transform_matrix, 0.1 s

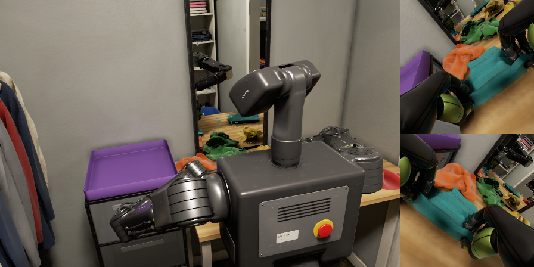R 524 -47 852, 14 6 -99, 99 8 14, 6, tips 16 40 122, 21 61 125, 4 61 125, -13 57 122, -28 59 109. L 531 94 852, 14 -7 -99, -98 14 -15, 0, tips 20 -46 121, 22 -62 126, 4 -58 125, -13 -54 122, -27 -55 109. Base. Camera -525 299 1580, 90 -18 -40, -22 -97 -6
right matrix: -0.084 0.987 0.137 0.524 0.995 0.075 0.064 -0.047 0.052 0.142 -0.988 0.852; gripper: 0.006; thumb: 0.016 0.040 0.122; index: 0.021 0.061 0.125; middle: 0.004 0.061 0.125; ring: -0.013 0.057 0.122; little: -0.028 0.059 0.109
left matrix: -0.147 -0.980 0.137 0.531 -0.988 0.138 -0.074 0.094 0.054 -0.146 -0.988 0.852; gripper: 0.000; thumb: 0.020 -0.046 0.121; index: 0.022 -0.062 0.126; middle: 0.004 -0.058 0.125; ring: -0.013 -0.054 0.122; little: -0.027 -0.055 0.109
base: 0.000 0.000 0.000

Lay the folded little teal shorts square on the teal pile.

right matrix: -0.083 0.989 0.124 0.531 0.995 0.075 0.064 -0.047 0.054 0.129 -0.990 0.875; gripper: 0.000; thumb: 0.016 0.049 0.119; index: 0.021 0.051 0.122; middle: 0.005 0.057 0.124; ring: -0.013 0.056 0.122
left matrix: -0.146 -0.982 0.118 0.536 -0.988 0.139 -0.067 0.094 0.050 -0.126 -0.991 0.876; thumb: 0.019 -0.069 0.109; index: 0.020 -0.040 0.117; middle: 0.005 -0.049 0.121
